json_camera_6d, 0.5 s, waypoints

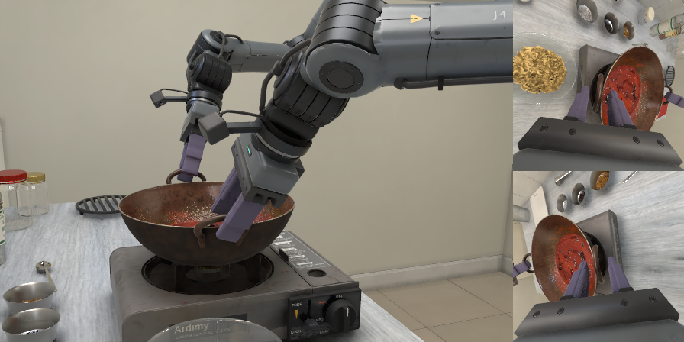R -125 1 955, -17 92 -35, -32 29 90, 36. L -37 61 669, -47 73 50, -20 -64 75, 36. Base. Camera 403, 1 -98 -20
{"right": {"position": [-0.125, 0.001, 0.955], "rotation": [-0.933, -0.264, -0.244, -0.318, 0.289, 0.903], "gripper": 0.036}, "left": {"position": [-0.037, 0.061, 0.669], "rotation": [-0.860, -0.253, -0.443, -0.197, -0.637, 0.745], "gripper": 0.036}, "base": [0.000, 0.000, 0.000]}

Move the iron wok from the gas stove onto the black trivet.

{"right": {"position": [-0.125, 0.004, 0.955], "rotation": [-0.933, -0.266, -0.243, -0.318, 0.289, 0.903], "gripper": 0.000}, "left": {"position": [-0.039, 0.062, 0.670], "rotation": [-0.857, -0.251, -0.451, -0.205, -0.636, 0.744], "gripper": 0.000}, "base": [0.000, 0.000, 0.000]}
